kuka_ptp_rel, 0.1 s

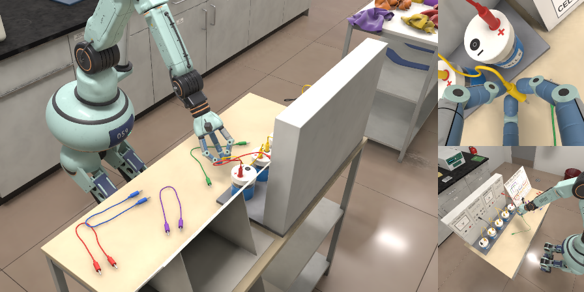R joints 11 18 118 17 -5 144, 537 -122 99, 60 -17 -78, -80 -21 -57, 12, tips 0 -14 144, 14 7 144, -10 6 144. Torso joints 205. Base. Camera 1028 -1092 984, -37 70 -61, 88 48 2

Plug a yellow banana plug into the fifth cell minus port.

PTP_REL {A1 -0.27, A2 -0.39, A3 1.13, A4 -2.35, A5 -3.09, A6 2.75}
GRIP(0.0)
